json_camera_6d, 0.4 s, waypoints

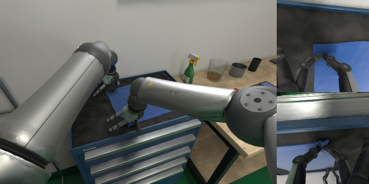R -40 137 727, -18 49 85, -93 19 -31, 3, tips 0 -14 145, 23 102 129, 0 6 148, -23 102 129. L -162 -10 904, -10 66 75, 93 -20 30, 0, tips 0 9 145, 23 -102 130, 0 -5 147, -23 -102 130. Camera 1531, 0 -79 -61
{"right": {"position": [-0.040, 0.137, 0.727], "rotation": [0.317, 0.850, -0.421, -0.931, 0.194, -0.308], "gripper": 0.003, "thumb": [0.000, -0.014, 0.145], "index": [0.023, 0.102, 0.129], "middle": [0.000, 0.006, 0.148], "ring": [-0.023, 0.102, 0.129]}, "left": {"position": [-0.162, -0.010, 0.904], "rotation": [-0.346, -0.728, 0.592, 0.933, -0.198, 0.301], "gripper": 0.000, "thumb": [0.000, 0.009, 0.145], "index": [0.023, -0.102, 0.130], "middle": [0.000, -0.005, 0.147], "ring": [-0.023, -0.102, 0.130]}}

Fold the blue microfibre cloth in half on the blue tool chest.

{"right": {"position": [-0.041, 0.141, 0.730], "rotation": [0.318, 0.848, -0.425, -0.930, 0.192, -0.313], "gripper": 0.000, "thumb": [0.000, 0.003, 0.138], "index": [0.023, 0.096, 0.134], "middle": [0.000, -0.019, 0.133], "ring": [-0.023, 0.096, 0.134]}, "left": {"position": [-0.162, -0.008, 0.907], "rotation": [-0.346, -0.727, 0.593, 0.933, -0.198, 0.301], "gripper": 0.000, "thumb": [0.000, 0.006, 0.143], "index": [0.023, -0.092, 0.138], "middle": [0.000, 0.000, 0.144], "ring": [-0.023, -0.092, 0.138]}}
